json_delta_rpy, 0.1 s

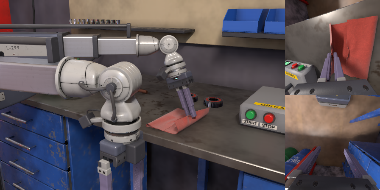R 729 37 920, 0 0 -100, 0 100 0, 80. L 647 491 939, 39 -2 -92, -92 2 -39, 8. Camera 1035 -325 1279, -56 78 -29, 81 58 -1

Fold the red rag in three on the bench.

{"left": {"position": {"x": -3.3, "y": -0.1, "z": 0.8}, "rotation": {"roll": 0.1, "pitch": -0.5, "yaw": 0.0}, "grip": 0.08}}
